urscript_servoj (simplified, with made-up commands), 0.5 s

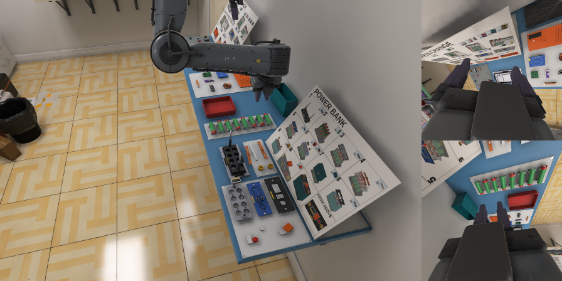R joints -17 22 6 103 -79 -48 169, 290 -257 1021, 9 31 -95, -100 1 -9, 25. L joints -24 29 -11 125 5 -90 -8, 325 330 1114, 20 29 -93, -41 -84 -35, 94. Torso joints 756. Base. Camera -15 -1004 1622, 10 68 -73, 99 -15 0
right: servoj([-0.3037, 0.3882, 0.1076, 1.8056, -1.3777, -0.8415, 2.9521])
right: rq_move(188)
left: servoj([-0.4167, 0.5021, -0.1997, 2.1834, 0.0932, -1.5717, -0.1350])
left: rq_move(0)
set_torso([0.756])
set_base([0.000, 0.000, 0.0000])

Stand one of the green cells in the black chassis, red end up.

right: servoj([-0.3067, 0.3878, 0.1087, 1.8074, -1.3758, -0.8407, 2.9503])
left: servoj([-0.4175, 0.5054, -0.2017, 2.1840, 0.0937, -1.5725, -0.1319])
set_base([0.018, 0.001, 0.0522])
